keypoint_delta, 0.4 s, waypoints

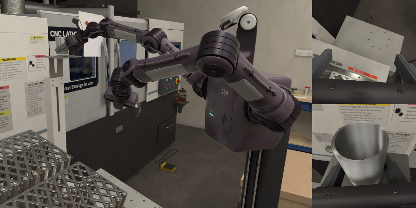R -491 102 1464, -84 51 20, 23 0 97, 62. L -119 295 1045, -5 68 73, 95 25 -17, 110. Camera 1656, 1 25 97, 100 -4 0

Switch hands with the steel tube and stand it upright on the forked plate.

R500500502502500509497500490 L499501501501499501501499501
